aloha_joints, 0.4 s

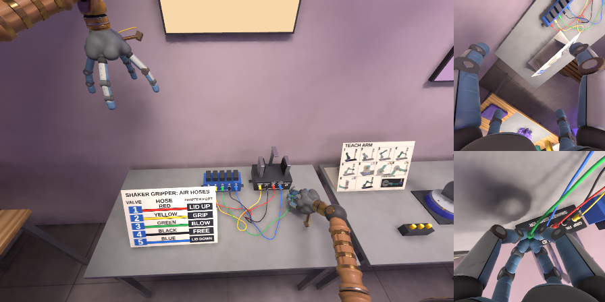R joints -76 -16 89 89 54 -48 -68, 705 -393 65, 75 29 -59, 42 48 77, 5, tips 0 -17 177, 18 3 178, 3 8 173, -8 -3 173. L joints 46 107 -78 76 -76 105 -56, 764 335 676, 0 0 -100, 0 -100 0, 195, tips 0 110 179, 110 0 179, 0 -110 179, -110 0 179. Torso joints 533. Base. Camera 119 -2 982, 72 -3 -70, -4 -100 0
[0.804, 1.860, -1.367, 1.328, -1.332, 1.829, -0.986, 1.00, 0.000, 0.110, 0.179, 0.110, 0.000, 0.179, 0.000, -0.110, 0.179, -0.110, 0.000, 0.179, -1.325, -0.273, 1.557, 1.561, 0.939, -0.833, -1.180, 0.03, 0.000, -0.017, 0.177, 0.018, 0.003, 0.178, 0.003, 0.008, 0.173, -0.008, -0.003, 0.173, 0.533, 0.000, 0.000, 0.000]

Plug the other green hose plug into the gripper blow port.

[0.804, 1.860, -1.367, 1.328, -1.332, 1.830, -0.986, 1.00, 0.000, 0.110, 0.179, 0.110, 0.000, 0.179, 0.000, -0.110, 0.179, -0.110, 0.000, 0.179, -1.504, -0.319, 1.658, 1.503, 0.948, -0.771, -1.126, 0.00, -0.001, -0.004, 0.169, 0.003, -0.009, 0.170, 0.000, 0.001, 0.168, 0.000, 0.000, 0.168, 0.533, 0.000, 0.000, 0.000]
